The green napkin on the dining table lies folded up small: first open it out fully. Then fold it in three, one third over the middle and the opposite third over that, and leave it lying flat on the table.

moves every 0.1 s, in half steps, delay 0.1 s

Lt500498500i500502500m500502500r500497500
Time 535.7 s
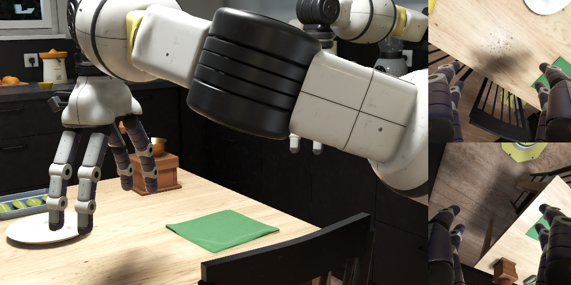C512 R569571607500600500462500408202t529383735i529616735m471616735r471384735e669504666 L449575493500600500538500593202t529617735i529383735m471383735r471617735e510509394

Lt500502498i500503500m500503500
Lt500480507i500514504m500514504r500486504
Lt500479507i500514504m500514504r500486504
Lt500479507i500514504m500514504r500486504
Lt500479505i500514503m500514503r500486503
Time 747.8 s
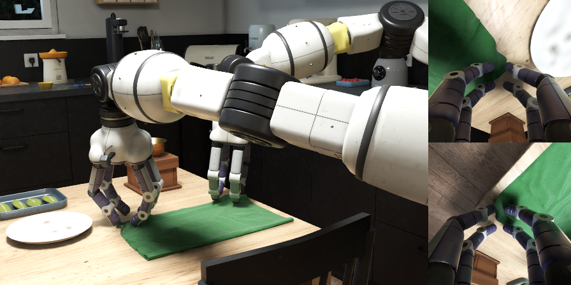C512 R508610610490600502478500402019t530478735i529523735m471520735r471480735e629501630 L445610571503599513402500522024t529524734i529475734m471477734r471522735e519530471

R501506497t500506500i500494500m500494500r500506500 L504506500t500496500i500504500m500505500r500495500
R500506496t500506500i500494500m500494500r500506500 L503506501502500499500t500496500i500504500m500505500r500495500
Rt500506500i500494500m500494500r500506500 L504506500t500496500m500505500r500495500
R498508497t500506500i500494500m500494500r500506500 Lt500496500i500504500m500505500r500495500
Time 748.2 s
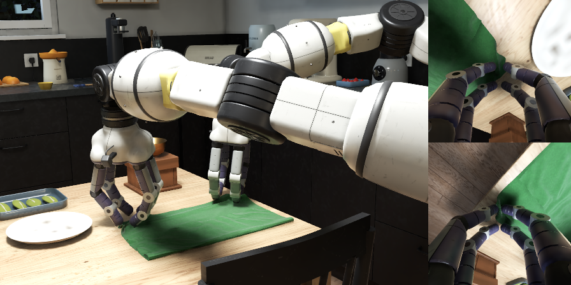C512 R508610609490600502478500402005t530486735i529516735m471513735r471487735e629501630 L446610571502599513402499522016t529520734i529479734m471483735r471516735e519527469

R498508497t500506500i500494500m500494500r500506500 L504506500t500496500i500504501m500505500r500495500
R498508497t500506500i500494500m500493499r500507499 L504506500t500496500m500505500r500495500
R500508496t500502499i500497499m500496498r500504498 L504506500t500496500i500504500m500505500r500494500
Rt500512495i500485494m500483493r500517493 Lt500496500i500504500m500506499r500494499
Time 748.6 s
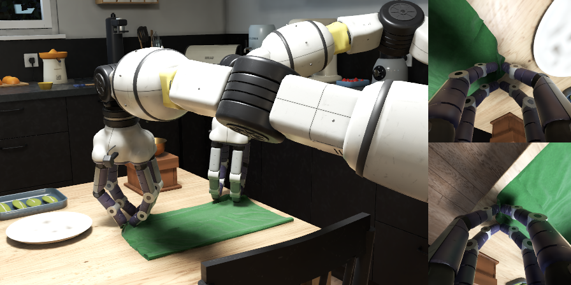C512 R508610609491600502478500402000t530488736i529514736m471511737r471489737e629501629 L447610570502599513402499522006t529516734i529484734m471488735r471511735e518526467

Rt500520490i500473487m500471486r500529486 Lt500496500i500504500m500507499r500494499
Rt500527487i500464481m500463480r500537480 Lt500496500i500504500
R499508498 Lt500496500i500504500
R499508498 Lt500495500i500505500
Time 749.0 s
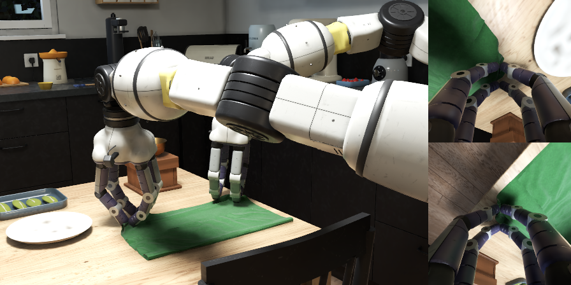C512 R508610608490600502478500402000t530489735i529513735m471509736r471491736e629501629 L447610570503599513402500522000t529512735i529487735m471489736r471511737e518526467

Lt500495500i500505500
Lt500494499i500501499
Lt500492496i500511495m500514494r500486494
Lt500484492i500523489m500526488r500474488
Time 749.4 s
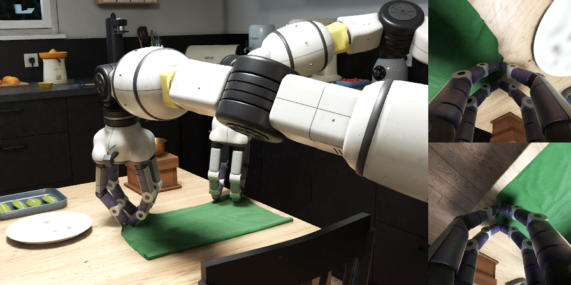C512 R508610608490600502478500402000t530489735i529513735m471509736r471491736e629501629 L447609570502599513402499522000t529510736i529486735m471489736r471511737e518526467

Lt500477488i500535483m500536481r500463480
Li500535482m500537480r500463480
Li500535483
Lt500477488
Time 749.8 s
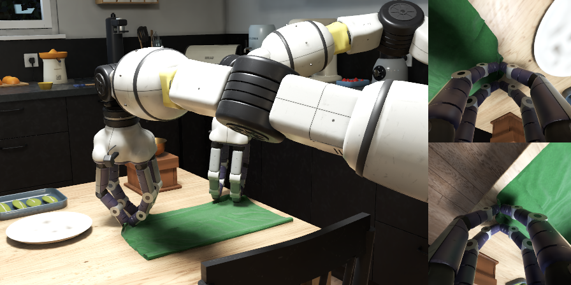C512 R508610608491600502478500402000t530489735i529513735m471509736r471491736e629501629 L447610570503599513402500522000t530509735i529487735m471490736r471509736e518526467

R499504498 L499504498
R500490496501494502500 L501490497502506499500
R502474492501488502500 L501474495502512499500
R504458488498480501500 L506456487502522499500
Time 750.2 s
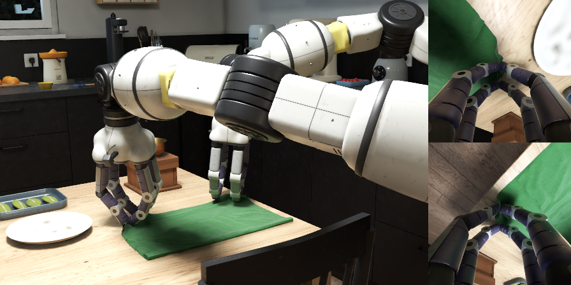C512 R508609608490599502481501402000t530489735i529513735m471509736r471491736e629501629 L447608570503599513403500525000t530510735i529488735m471490736r471509736e518526467

R507454484498472501500 L511452484500528500500
R508458479500468500500 L514458480499532498500
R511462472500466500500 L517462478499534498500
R514464468499466498500 L517464471499536498500
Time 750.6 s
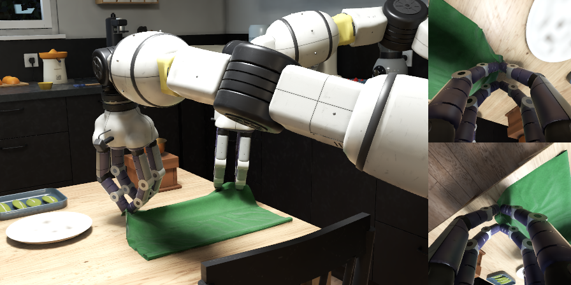C512 R509599603489599500503500400000t530489735i529513735m471509736r471491736e632498631 L450599566506599513411500545000t530510735i529488735m471490736r471509736e518521463

R515468467499466498500 L520468467499534498500
R518476464499466498500 L520474467499534498500
R519480463499466498500 L522478463499534498500
R519482463499468498500 L524482462499534498500
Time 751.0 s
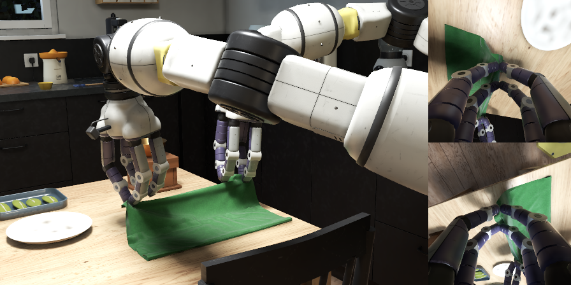C512 R513592596489599497529501404000t530489735i529513735m471509736r471491736e634495632 L454592559508599510426499567000t530510735i529488735m471490736r471509736e516516456

R521486461499468498500 L522486459499532498500
R523492460499466498500 L523492458498534497500
R522496463499470498500 L521496461498530497500
R512498477499482498500 L513500478498518497500
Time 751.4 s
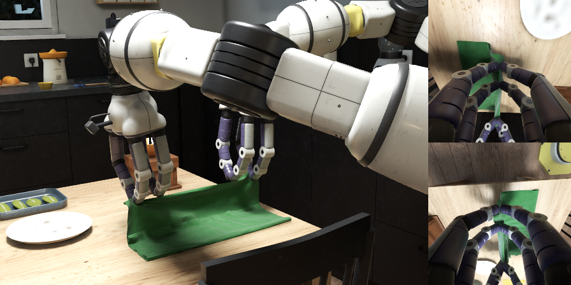C512 R518590587490599495552501414000t530489735i529513735m471509736r471491736e636494633 L459589550510599507445499584000t530510735i529488735m471490736r471509736e513513445

L505500492
hold
Lt499480491i500528486m500532484r500467483
Lt499485493i500521490m500525488r500475488
